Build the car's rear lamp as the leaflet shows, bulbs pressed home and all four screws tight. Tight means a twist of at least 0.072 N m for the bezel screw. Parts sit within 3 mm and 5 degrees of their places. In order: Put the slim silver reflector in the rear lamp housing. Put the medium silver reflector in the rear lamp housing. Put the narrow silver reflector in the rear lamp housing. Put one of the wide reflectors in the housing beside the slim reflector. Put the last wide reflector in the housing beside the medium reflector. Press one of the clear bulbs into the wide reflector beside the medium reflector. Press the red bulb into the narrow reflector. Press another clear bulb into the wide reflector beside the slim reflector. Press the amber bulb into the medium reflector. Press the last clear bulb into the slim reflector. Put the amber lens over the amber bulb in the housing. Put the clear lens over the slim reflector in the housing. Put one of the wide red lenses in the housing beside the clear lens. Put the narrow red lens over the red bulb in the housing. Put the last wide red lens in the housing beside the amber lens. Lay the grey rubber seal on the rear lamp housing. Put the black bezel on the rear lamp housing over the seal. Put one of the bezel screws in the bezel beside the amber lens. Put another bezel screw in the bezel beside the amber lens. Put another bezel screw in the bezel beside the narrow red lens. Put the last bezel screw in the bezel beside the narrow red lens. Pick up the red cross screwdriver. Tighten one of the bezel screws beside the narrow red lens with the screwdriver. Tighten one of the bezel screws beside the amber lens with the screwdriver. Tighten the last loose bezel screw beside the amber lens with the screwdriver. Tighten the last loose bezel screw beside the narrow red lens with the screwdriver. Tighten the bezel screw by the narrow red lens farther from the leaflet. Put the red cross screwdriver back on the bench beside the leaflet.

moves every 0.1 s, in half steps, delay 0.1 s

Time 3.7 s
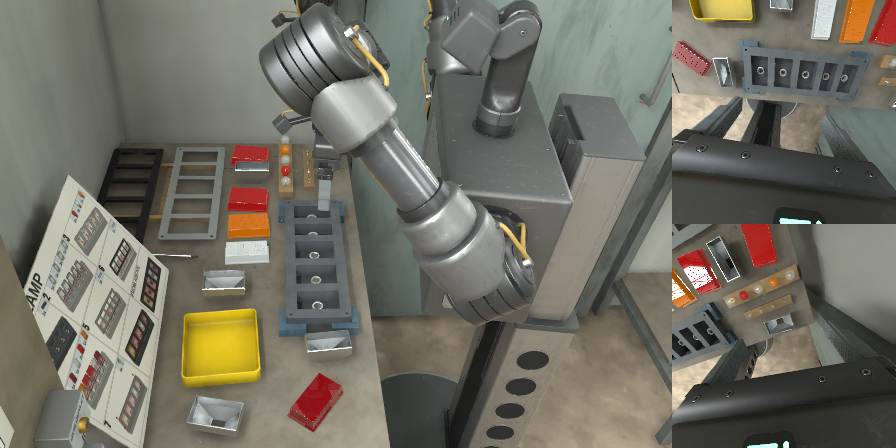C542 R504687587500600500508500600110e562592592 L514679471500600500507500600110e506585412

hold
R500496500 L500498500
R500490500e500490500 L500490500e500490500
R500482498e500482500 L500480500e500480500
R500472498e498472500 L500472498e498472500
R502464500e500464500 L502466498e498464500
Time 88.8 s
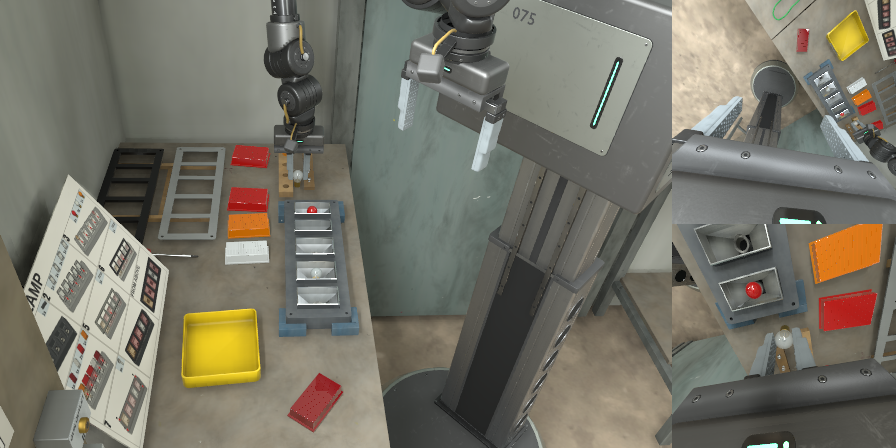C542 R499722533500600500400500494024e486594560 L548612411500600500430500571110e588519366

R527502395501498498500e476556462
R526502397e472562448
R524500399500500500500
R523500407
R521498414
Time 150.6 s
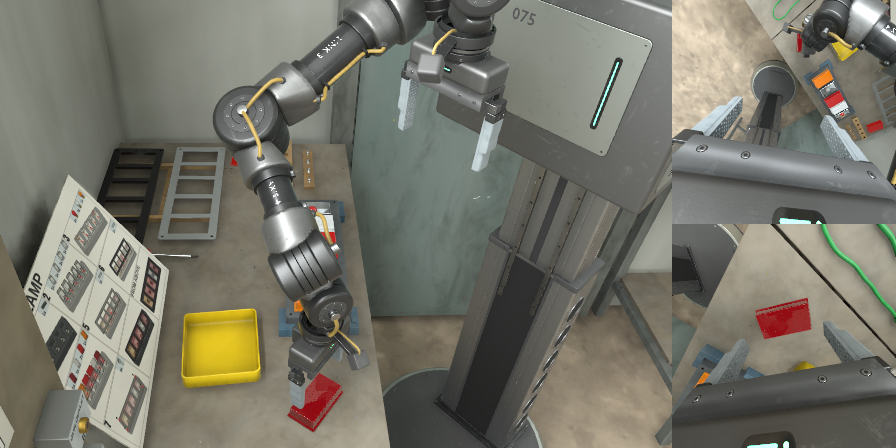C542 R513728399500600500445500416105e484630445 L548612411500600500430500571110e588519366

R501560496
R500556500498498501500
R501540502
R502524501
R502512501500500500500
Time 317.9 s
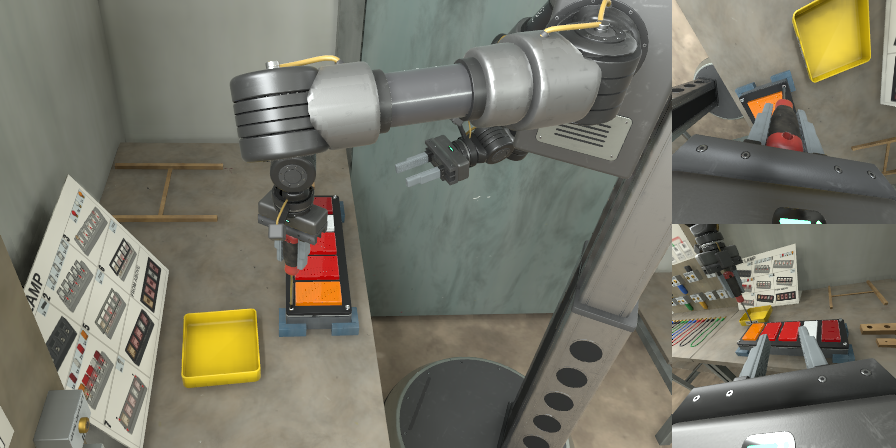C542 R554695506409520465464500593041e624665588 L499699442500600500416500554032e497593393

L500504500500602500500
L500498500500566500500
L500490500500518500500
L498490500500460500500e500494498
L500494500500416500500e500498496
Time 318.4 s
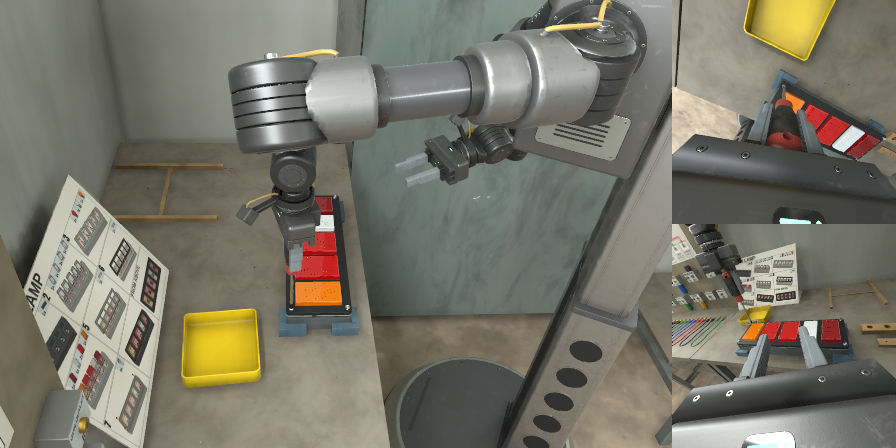C542 R554695506409521465464500593041e624665588 L499698442500600500467500595032e497590394

L502498500500396500500
L500498500500394500500
L500500500500392500500
L500500500500394500500
L502500500500392500500e502508496
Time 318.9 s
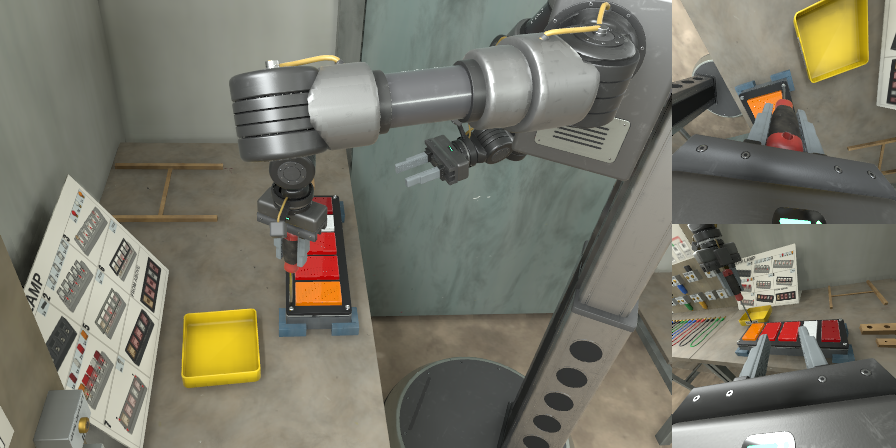C542 R554695506409521465464500593041e624665589 L499697442500600500406500534032e497592392

L500498500500392500500
L500500502500392500500
L502500500500392500500
L500500498500394502500
L500500500500392500500e502506496
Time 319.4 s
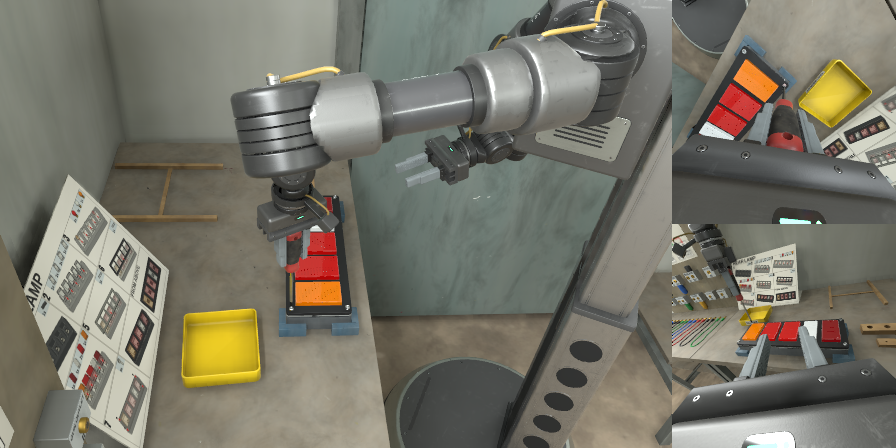C542 R554695506409520465464500593041e624665589 L499697442500600500420500440032e498596391

L500500500500392500500
L500498500500392500500
L502500500500392500500
L502500502500392500500e502510498
L500500500500394500500e498496506
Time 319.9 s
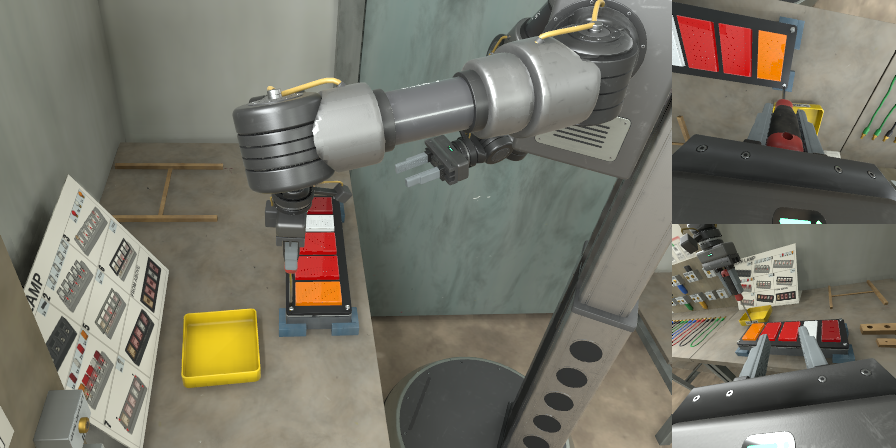C542 R554695506409521465464500593041e624665589 L499697442500600500509500400032e499599389

L500498500500392500500
L500498502500392500500
L502500500500392500500
L500500500500394498500e502508498
L500498500500392498500
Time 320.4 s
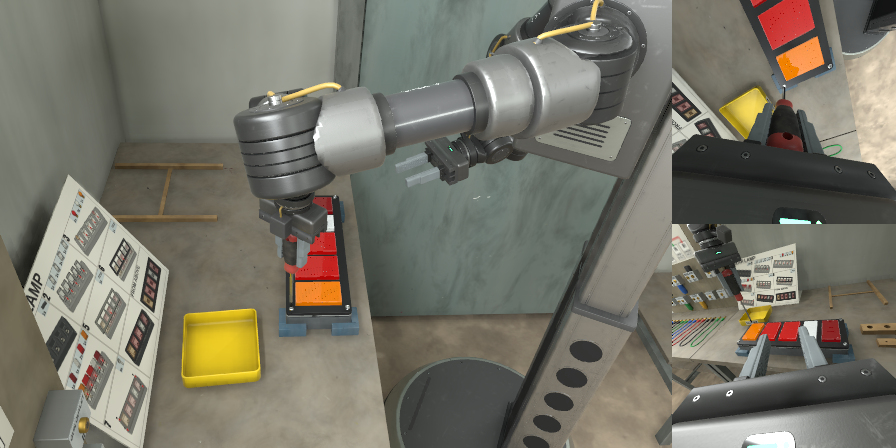C542 R554695506409521465464500593041e624665589 L499697442500600500588500453032e499600388

L500500500500392500500
L500500500500400500500
L500502500500436500500e500502500
L502504500
L502508500500496500500
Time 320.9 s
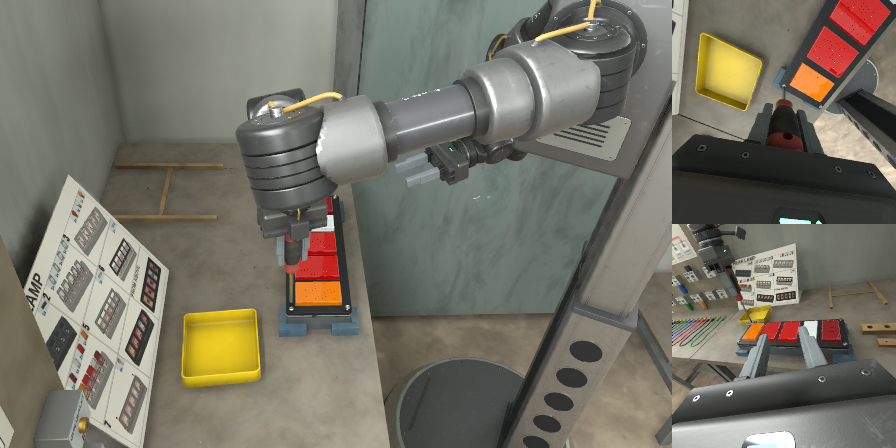C542 R554695506409521465464500593041e624665589 L499697442500600500593500537032e500602388

L500510500
L500508500
hold
hold
L500506500
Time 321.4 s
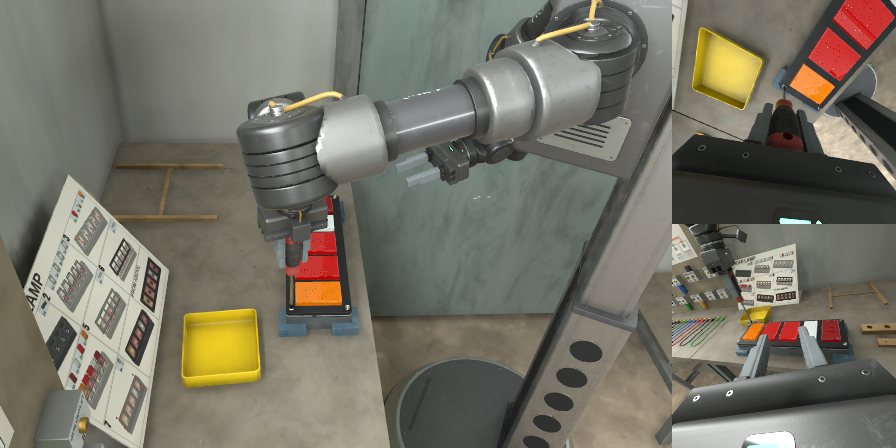C542 R554695506409520465464500593041e624665589 L499699442500600500592500539032e500603388

L500506500500508500500
L500506500500544500500
L500506500500584500500
L500506500500606500500
L500506498500610500500e496488506
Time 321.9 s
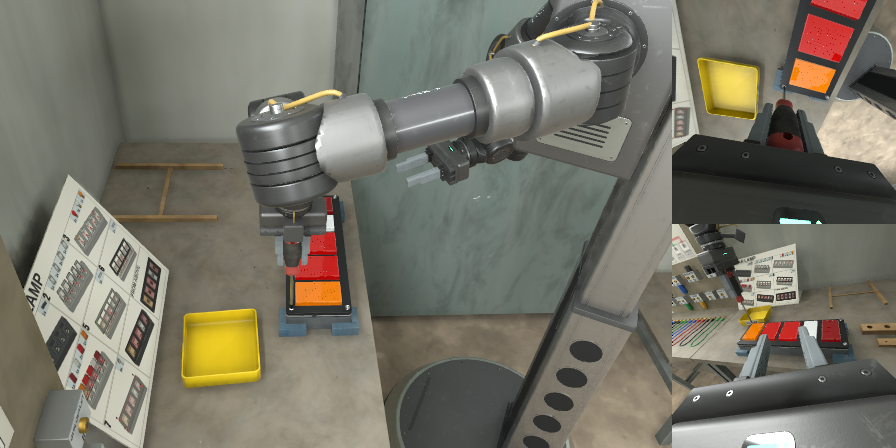C542 R554695506409520465464500593041e624665589 L499699442500600500600500498032e500602389

L500506498500608500500
L500506498500610500500
L500506498500608500500
L500506498500610500500e496490508
L500506500500610500500
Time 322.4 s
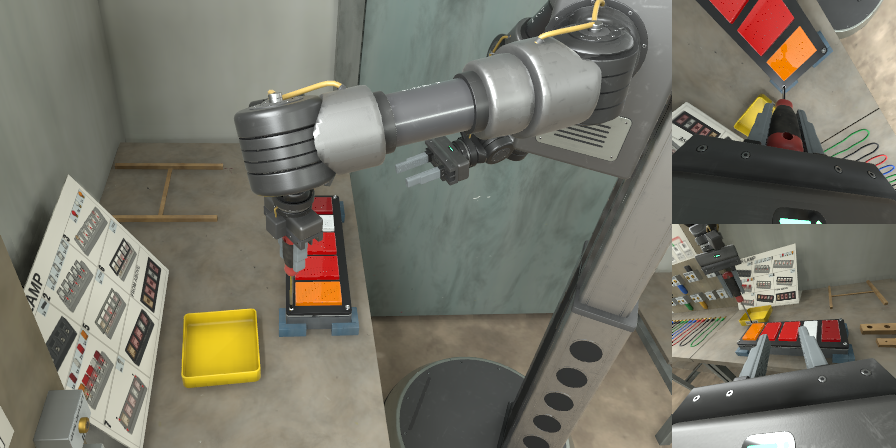C542 R554695506409520465464500593041e624665589 L499699442500600500553500415032e499600389

L500506500500610500500
L500506500500610500500
L500506498500610500500e497490510
L500506498500610500500
L500506498500608500500
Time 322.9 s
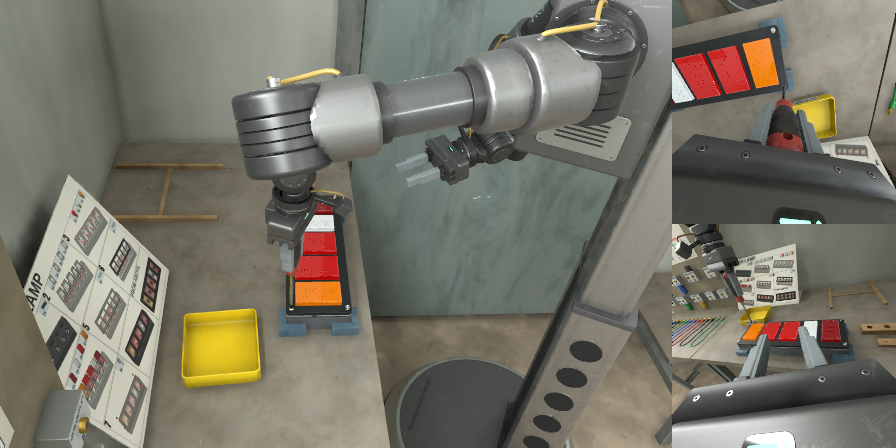C542 R554695506409520465464500593041e624665589 L500699442500600500457500410032e498596391

L498506500500610500500
L498506500500610500500e496490508
L498506500500610500500
L500504500500610500500
L500504500500610500500e500502500
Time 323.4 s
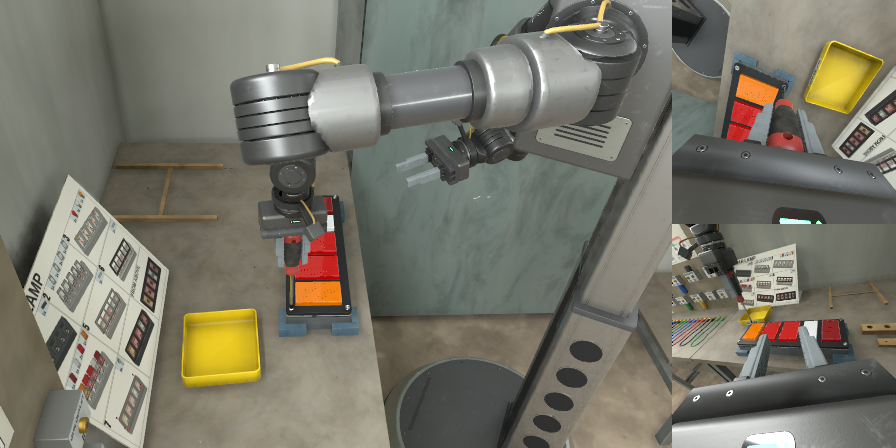C542 R554695506409520465464500593041e624665589 L499699442500600500401500488032e497593393

L500504500502608500500
L500506500502610500500
L500506500500608500500
L498506500500610500500
L498504500500602498500
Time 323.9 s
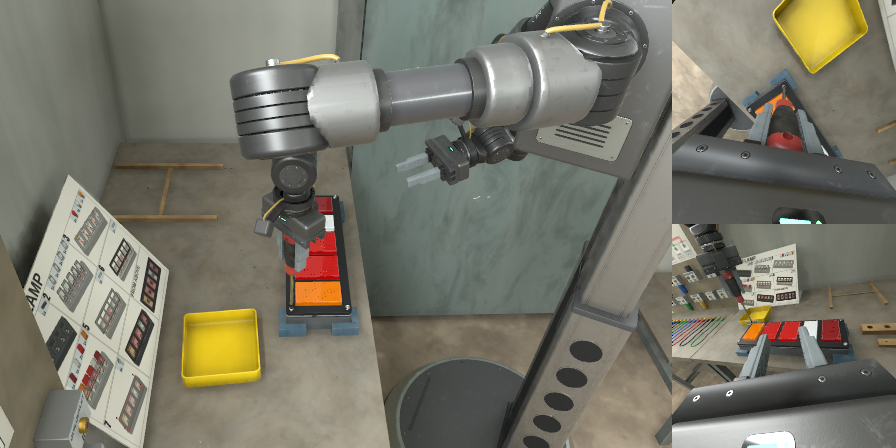C542 R554695506409520465464500593041e624665589 L499699442499600500436500577032e497592394

L498498500500564500500
L498490500500518500500
L500488500500460500500e500492498
L502494500500418500500e502502494
L502498500500398500500
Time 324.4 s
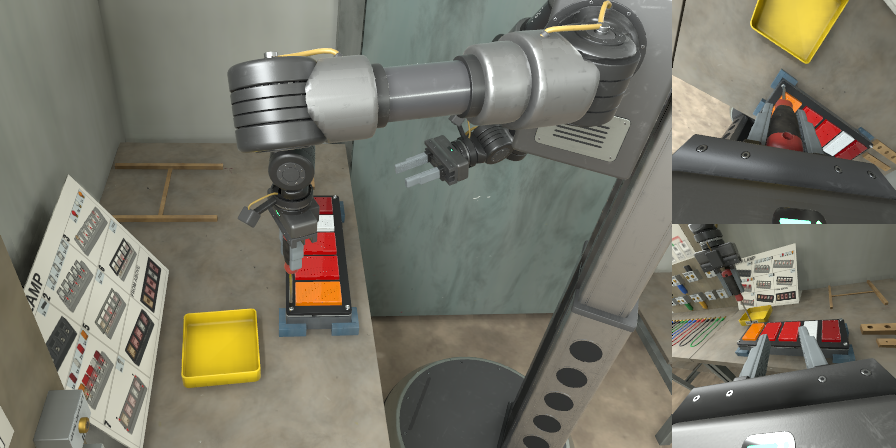C542 R554695506409521465464500593041e624665589 L499697442500600500449500586032e497590394

L500500500500394500500
L500502500500392500500e502508492
L498500500500392500500
L500498500500392500500
L502498500500392500500
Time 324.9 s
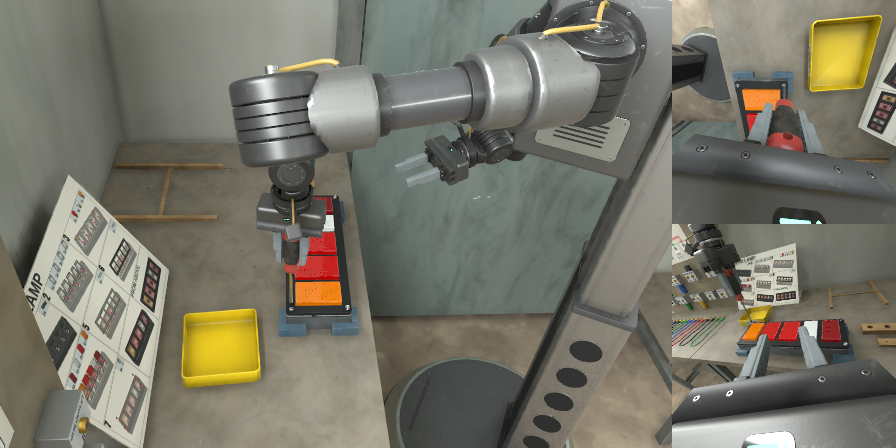C542 R554695506409521465464500593041e624665589 L499697442500600500400500495032e498594392

L502500500500392500500
L500500500500392500500e502508498
L500500498498392500500
L500500500498392500500
L502500502500394500500
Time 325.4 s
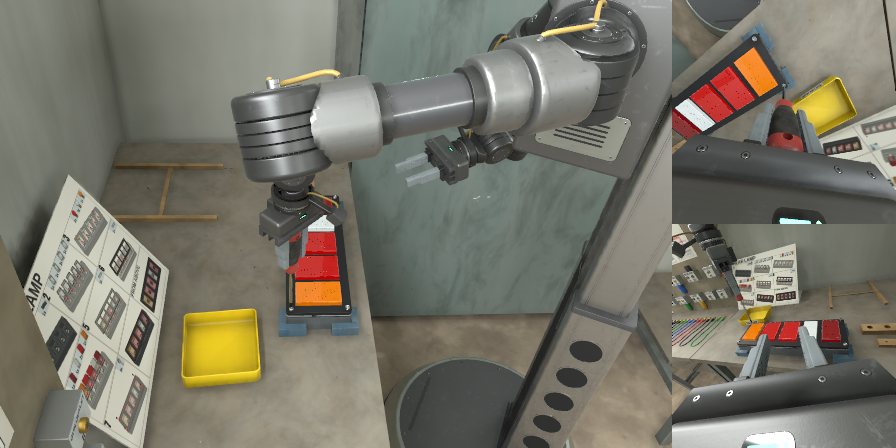C542 R554695506409521465464500593041e624665589 L499697442500600500443500418032e498596390

L500498502500394500500e502508498
L500498500500394500500
L500498500500392500500
L502500500500392500500e500500500
L502500502500394500500
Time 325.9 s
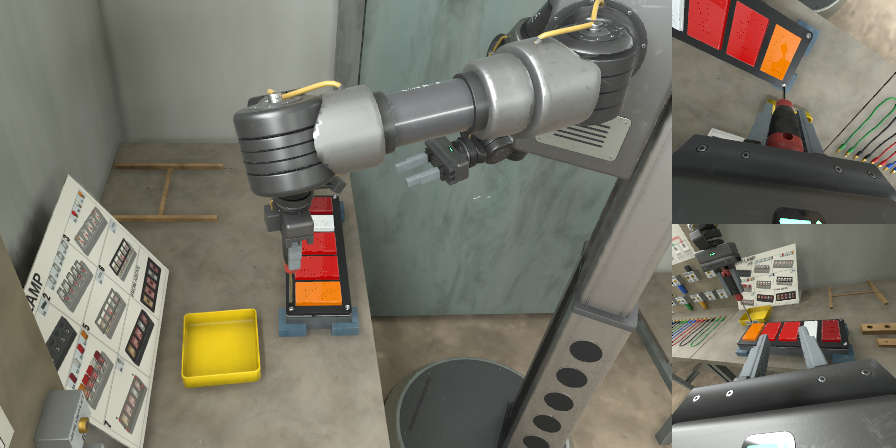C542 R554695506409521465464500593041e624665589 L499697442500600500537500407032e499599389

L500498502500392500500
L500498500498394500500
L500500498500392500500e502506498
L500500500500392500500
L502500500500394500500
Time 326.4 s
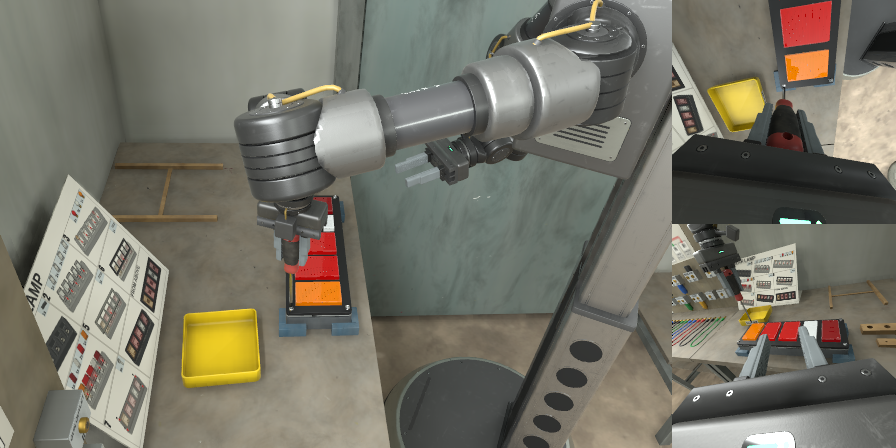C542 R554695506409521465464500593041e624665589 L499697442500600500598500482032e499600388

L502500500500400500500
L502502500500438500500
L500504500500478500500
L500508500500496500500
L500510500
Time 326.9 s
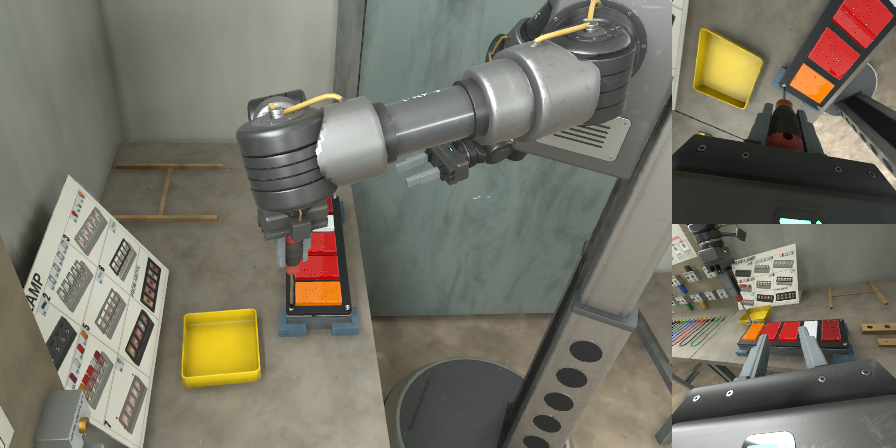C542 R554695506409521465464500593041e624665589 L499698442500600500592500538032e500603388

L500508500
hold
hold
hold
L500504498500544500500e498492502
L500504498500590500500
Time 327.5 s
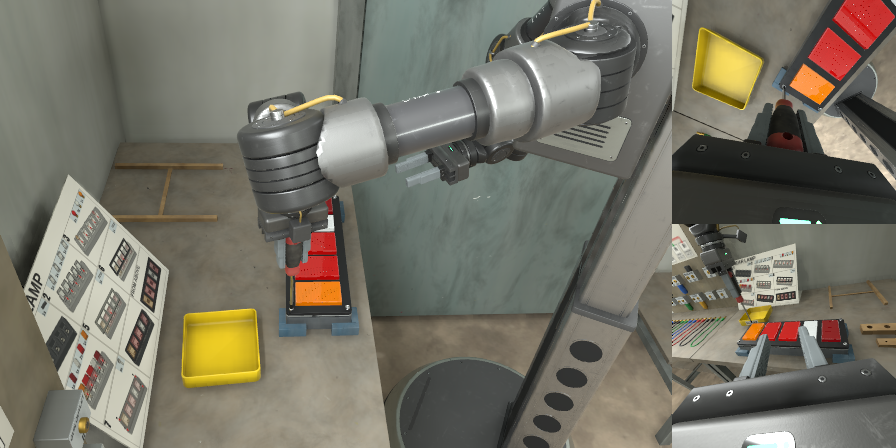C542 R554695506409520465464500593041e624665589 L499699442500600500592500539032e500604388

L500506500500608500500
L500506500500610500500
L500506500500610500500e495486510
L500506500500610500500
L500506500500610500500
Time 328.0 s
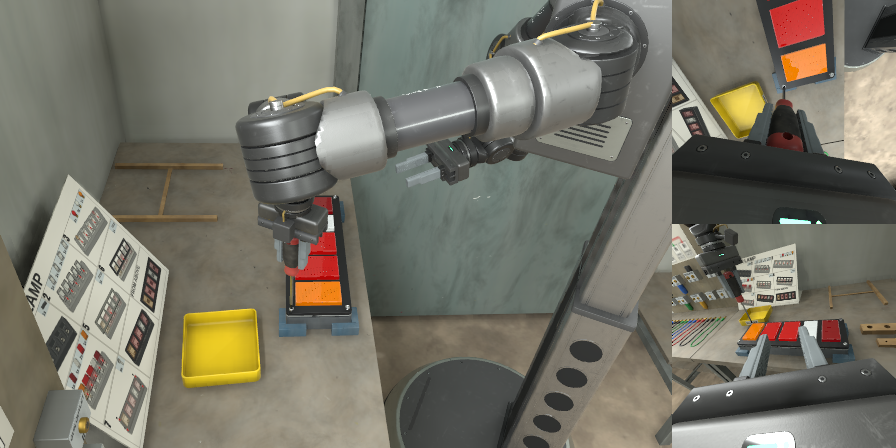C542 R554695506409520465464500593041e624665588 L499699442500600500587500451032e499601389

L500506500500608500500
L500506500500608500500
L500506498500610500500e496488506
L500506498500610500500
L500506498500610500500
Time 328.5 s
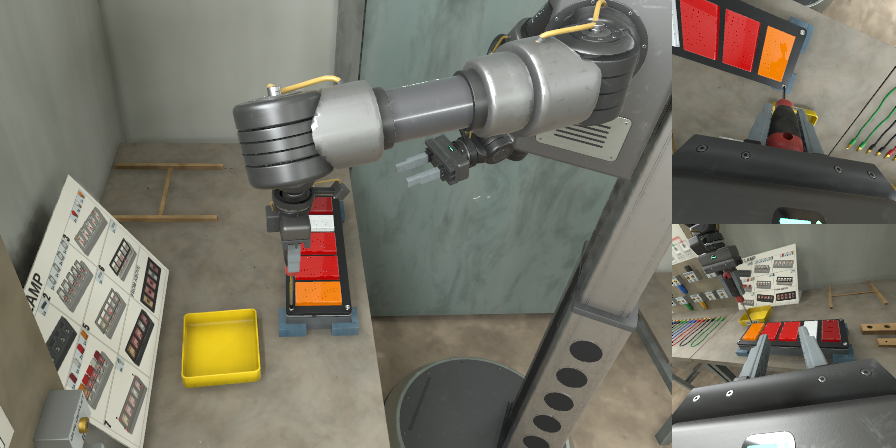C542 R554695506409520465464500593041e624665589 L500699442500600500506500400032e498598391

L500504500500608500500
L498504498500610500500e496486508
L498504500500610500500
L500504500500608500500
L500504500500610500500
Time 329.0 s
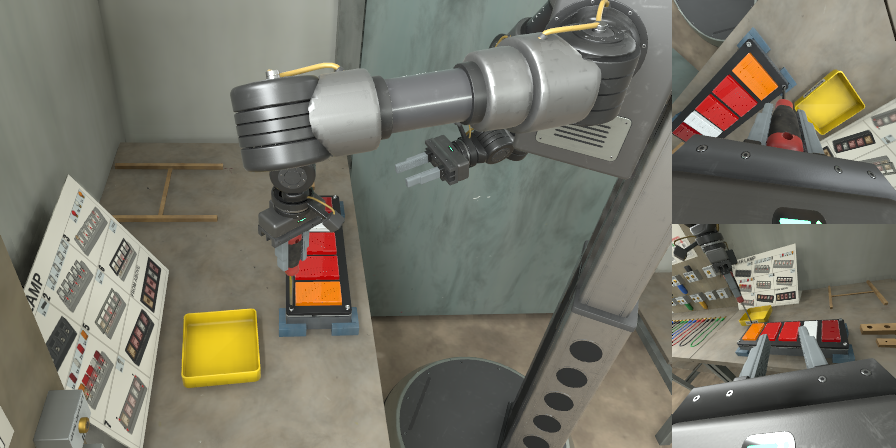C542 R554695506409520465464500593041e624665589 L499699442500600500419500441032e497594392

L500504500500610500500
L500504500502610500500e500500502
L498504500502610500500
L498504500502608500500
L500504500500608500500
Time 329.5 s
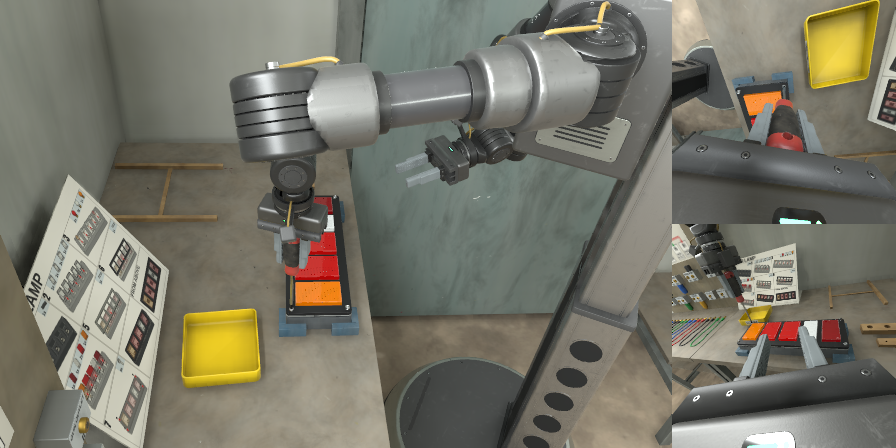C542 R554695506409521465464500593041e624665589 L499699442500600500407500537032e497593393

L500504500500610500500
L500504500500602500500
L500496500500564500500
L500490500500518500500
L500490500500460500500
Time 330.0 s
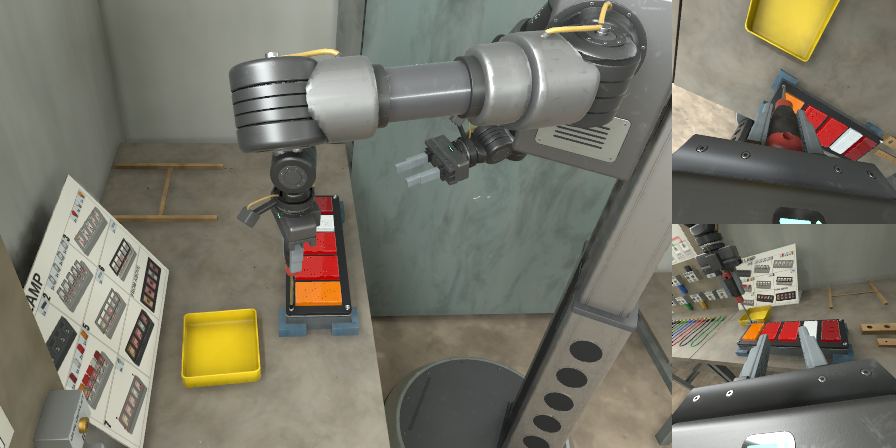C542 R554695506409520465464500593041e624665589 L499699442500600500467500595032e497590395

L502494500500416500500
L502498500500396500500
L500500500500392500500e502506492
L500500500500392500500
L500500500500392500500
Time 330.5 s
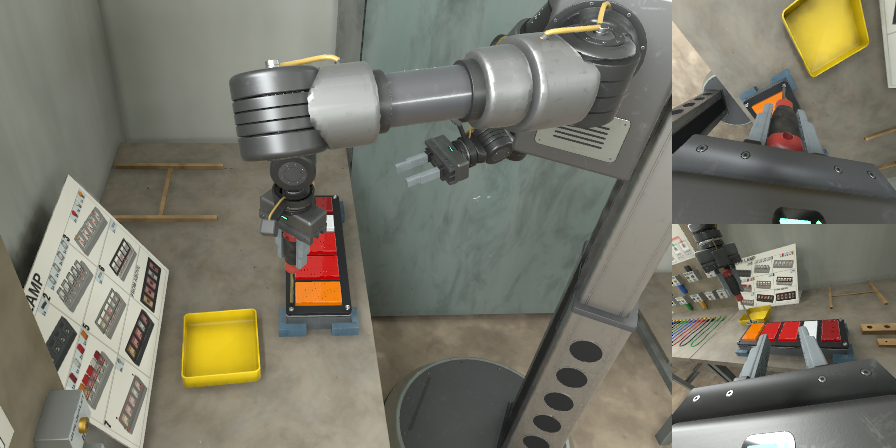C542 R554695506409521465464500593041e624665589 L499697442500600500414500551032e497592393

L500500500500392500500
L500500500500392500500
L502500500500392500500e502508498
L500500500500392502500
L500500500500392502500
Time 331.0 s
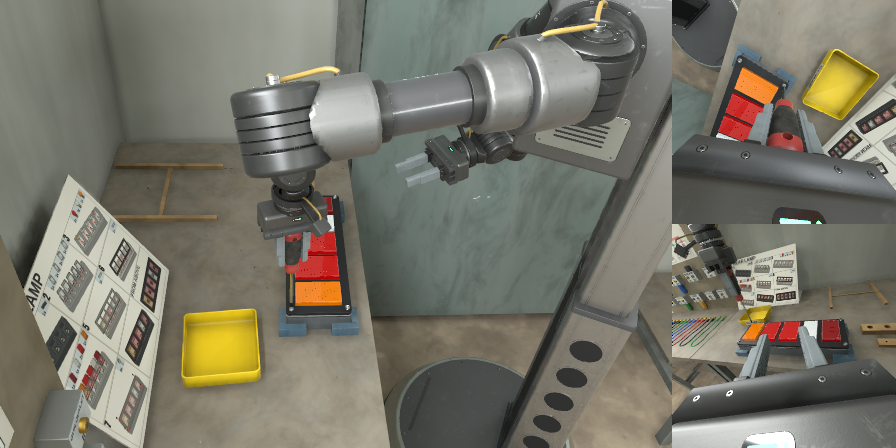C542 R554695506409521465464500593041e624665589 L499698442500600500411500455032e498595391

L500500500500392500500
L500498500500392500500
L500498500500392500500e502508498
L500500502500392500500
L500500502500398500500
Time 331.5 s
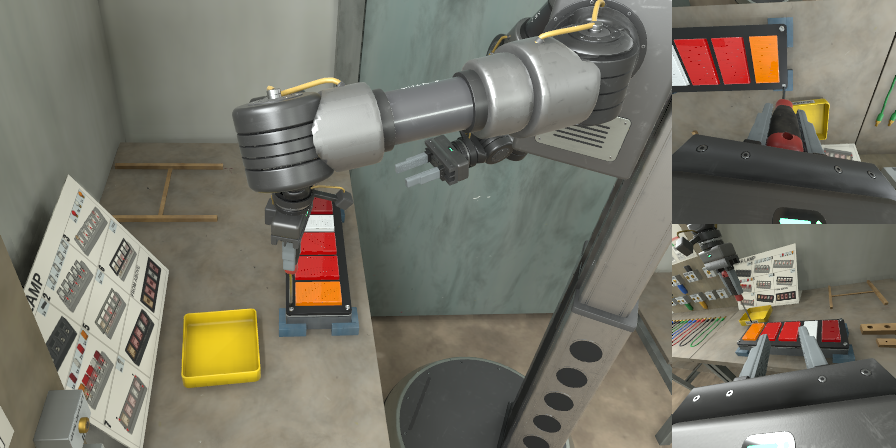C542 R554695506409521465464500593041e624665589 L499698442500600500491500400032e499598389

L500502500500436500500
L500504500500478500500
L500510500
L502514500
L500512500
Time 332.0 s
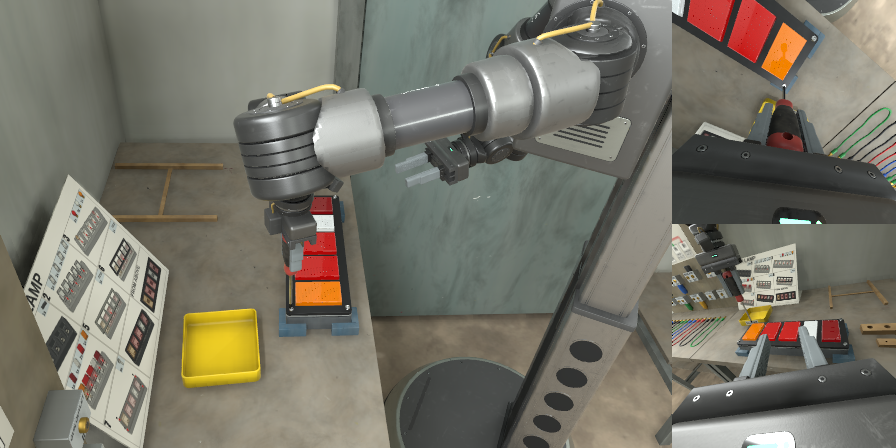C542 R554695506409521465464500593041e624665589 L499699442500600500538500408032e499601389

L500510498500500500500
hold
hold
L500510498500542500500e498498506
L500510500500584500500e496494508
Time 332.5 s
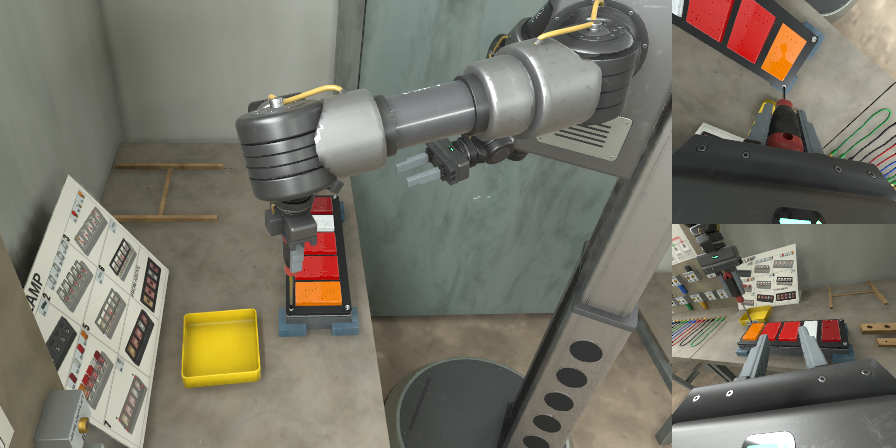C542 R554695506409520465464500593041e624665589 L499699442500600500538500408032e499601389

L500510500500600500500e496494508
L500510498500602500500e496490506
L500510498500602500500
L498510498500604500500
L498510498500604500500
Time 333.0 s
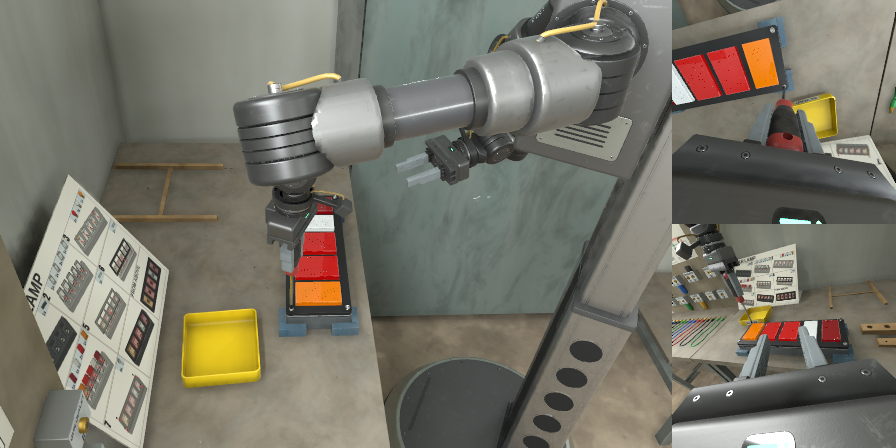C542 R554695506409520465464500593041e624665589 L500699442500600500456500410032e498598391

L498510498500602500500
L498510498500602500500e496490508
L498510498500602500500e496490508
L500510498500602500500e496490508
L500510500500596500500
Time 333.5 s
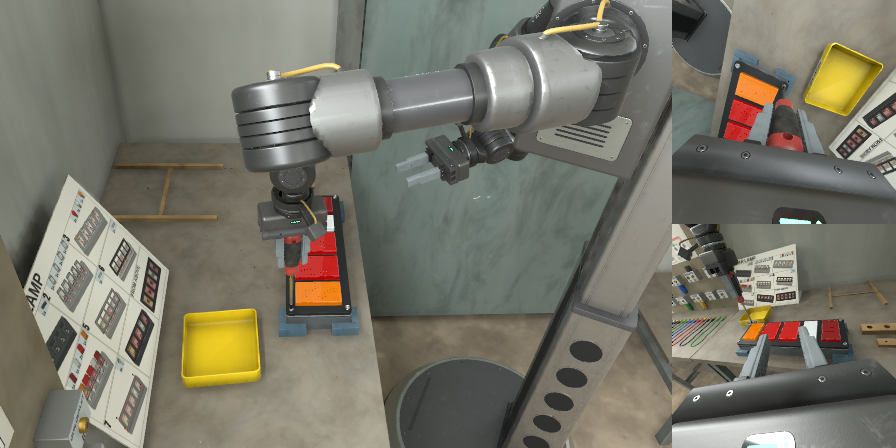C542 R554695506409520465464500593041e624665589 L499699442500600500402500483032e498595392

L500510500500568500500
L500510498502536500500
L500510498502522500500
L500510498502518500500
L500510500500518500500
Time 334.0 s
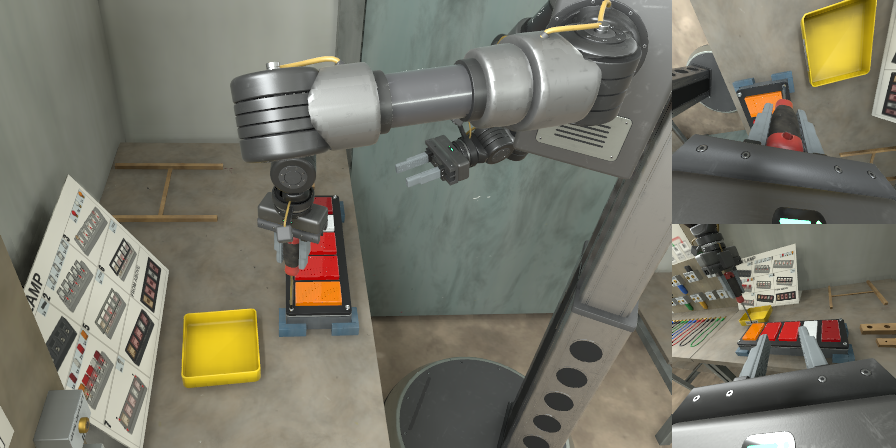C542 R554695506409520465464500593041e624665589 L499699442500600500406500535032e497593393

L498510500500518500500
L498510500500516500500
L500510500502516500500
L500510498502518500500
L500510498502518500500
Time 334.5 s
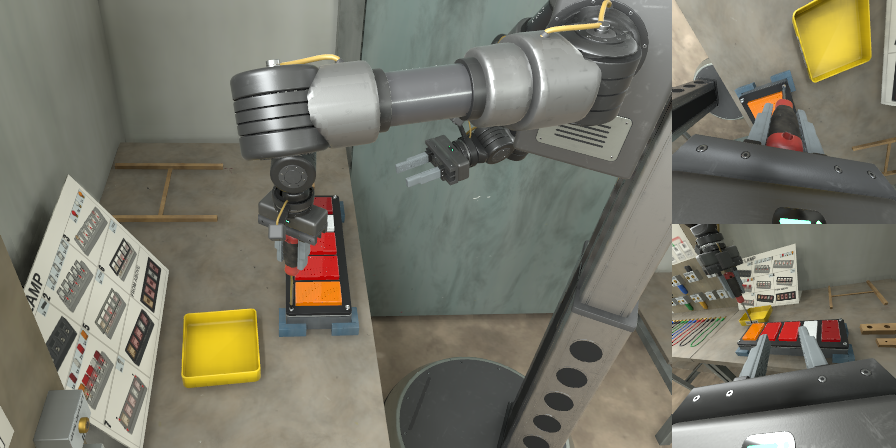C542 R554695506409520465464500593041e624665589 L499699442500600500412500548032e497593394

L498510500500516500500
L500510500500516500500
L500510500500518500500e503518490
L500510500502518500500
L498510498502518500500
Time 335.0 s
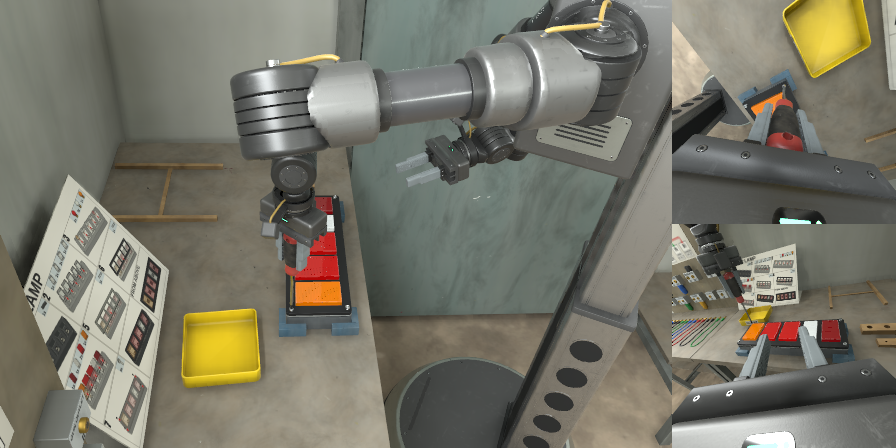C542 R554695506409520465464500593041e624665589 L499699442500600499420500560032e497593394

L500510498502516500500
L500508500500516500500
L498500500500498500500
hold
hold
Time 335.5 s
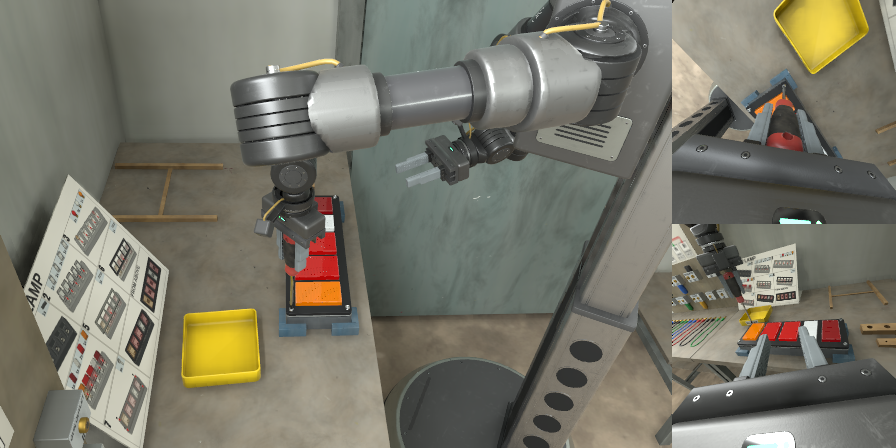C542 R554695506409521465464500593041e624665589 L499699442500600500425501566032e497594393

hold
hold
L500494500500492502500
L500488500500486502500
L502480500500490502500
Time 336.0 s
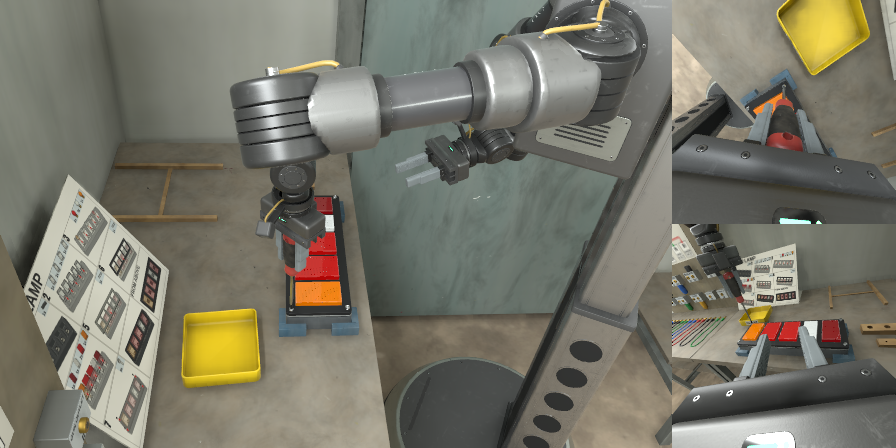C542 R554695506409520465464500593041e624665589 L499699442500600500423500564032e497594392

L504476500500496500500
L510476499500496500500
L518480501500494500500
L532488504500490500500
L547496507500484498500
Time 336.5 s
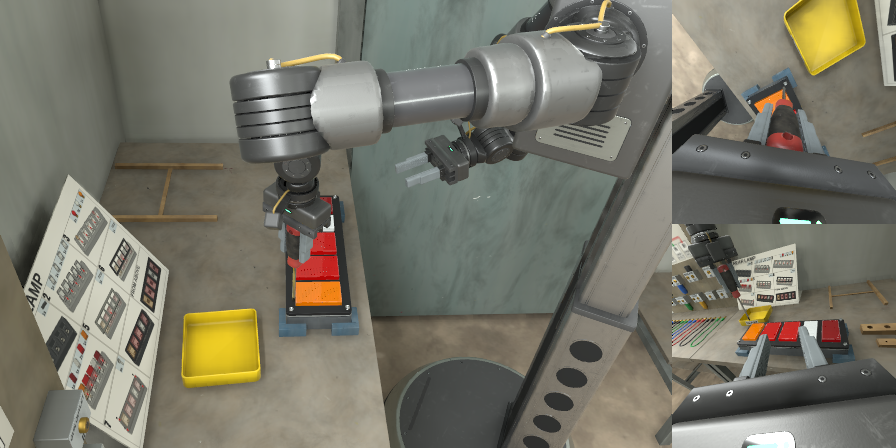C542 R554695506409521465464500593041e624665589 L501693442499600500419499559032e498591391

L563498508500478498500
L575498507500476500500
L572500506500478500500
L562502502500480500500e496512528
L548504501500484498500e496506526
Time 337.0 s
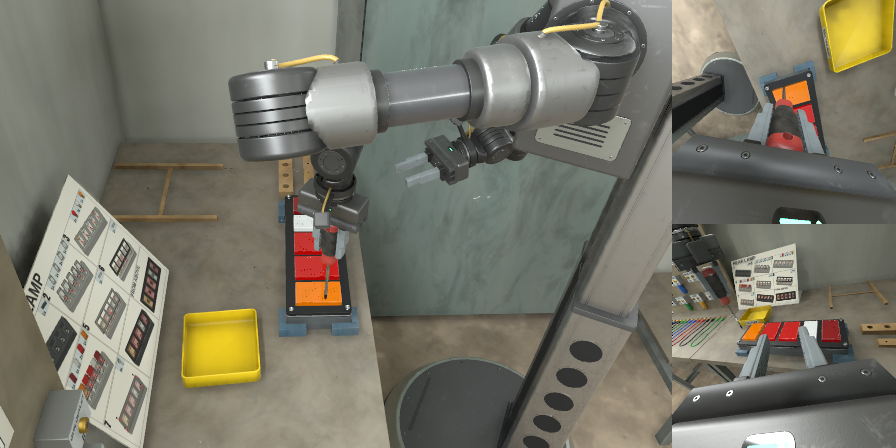C542 R554695506409521465464500593041e624665589 L518692444499600500410499543032e497593395

L532502502500490498500
L520500503500494500500
L512500501500488500500
L506500500500454500500
L502500500500416500500
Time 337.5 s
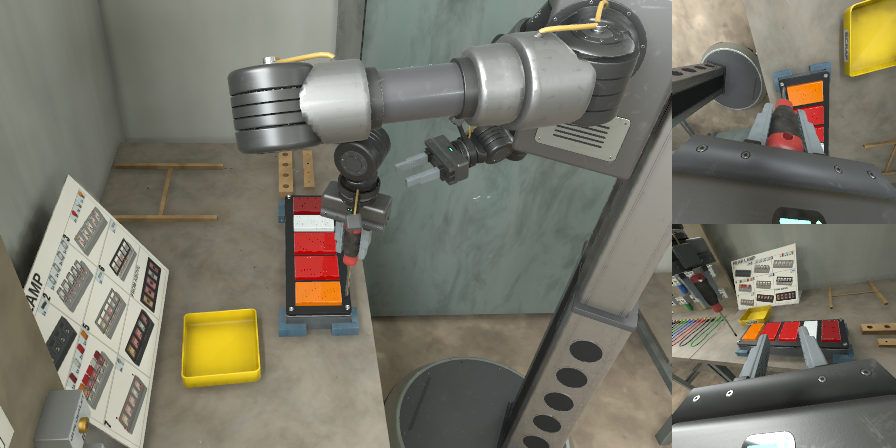C542 R554695506409521465464500593041e624665589 L526693444500600500404500528032e496595400

L500500500500398500500
L500500500500394500500e500498504
L500500500500394500500
L498500500500394500500
L500500500500392500500e500498502
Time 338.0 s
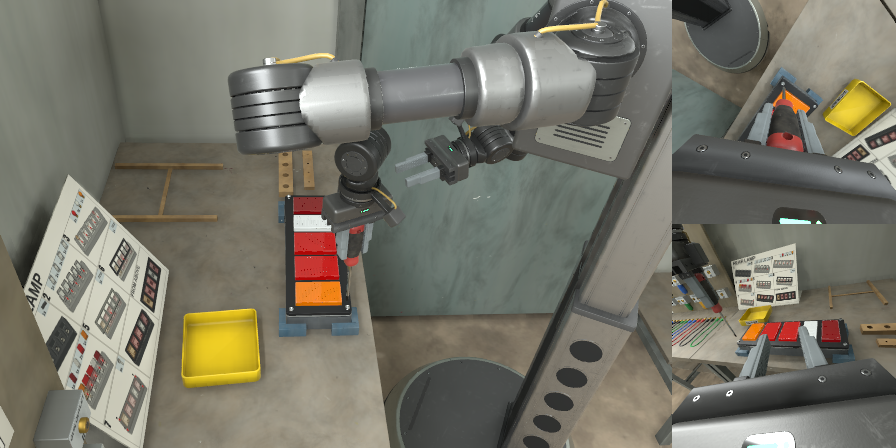C542 R554695506409521465464500593041e624665589 L526693444500600500416500446032e496595400

L500498500500394502500
L500498500500394502500
L500500500500392500500
L500500500500394500500e498496502
L500498502500394500500
